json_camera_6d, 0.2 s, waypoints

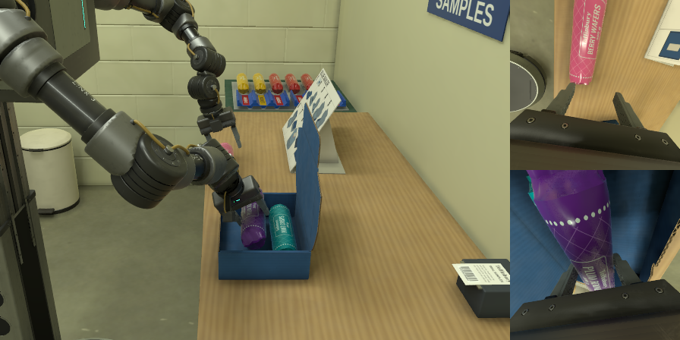R -6 117 1304, 40 58 72, -90 41 17, 63. L -89 -72 1607, 31 84 45, 95 -29 -11, 70. Base. Camera 757, 3 -90 -43
{"right": {"position": [-0.006, 0.117, 1.304], "rotation": [0.197, 0.707, -0.679, -0.897, 0.410, 0.167], "gripper": 0.063}, "left": {"position": [-0.089, -0.072, 1.607], "rotation": [-0.036, -0.466, 0.884, 0.951, -0.288, -0.113], "gripper": 0.070}, "base": [0.000, 0.000, 0.000]}

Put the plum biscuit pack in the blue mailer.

{"right": {"position": [-0.003, 0.142, 1.316], "rotation": [0.199, 0.705, -0.680, -0.894, 0.416, 0.169], "gripper": 0.055}, "left": {"position": [-0.089, -0.072, 1.607], "rotation": [-0.036, -0.466, 0.884, 0.951, -0.288, -0.113], "gripper": 0.070}, "base": [0.000, 0.000, 0.000]}
